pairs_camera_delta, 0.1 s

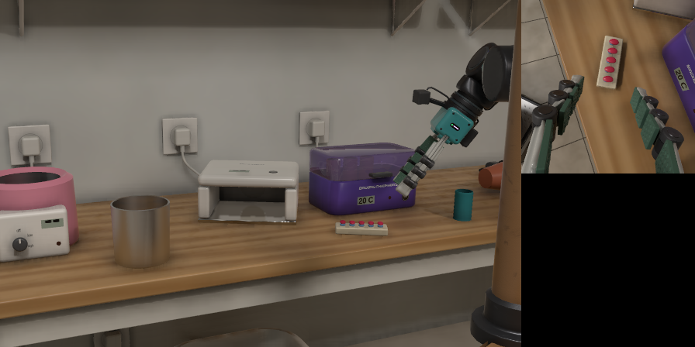R 272 14 1204, -57 78 26, 13 -22 97, 60. Camera 389, 1 -97 -22

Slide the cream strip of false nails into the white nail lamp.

position x=+2 y=+2 z=+5 rotation rx=+0.1 ry=-1.2 rz=+0.3
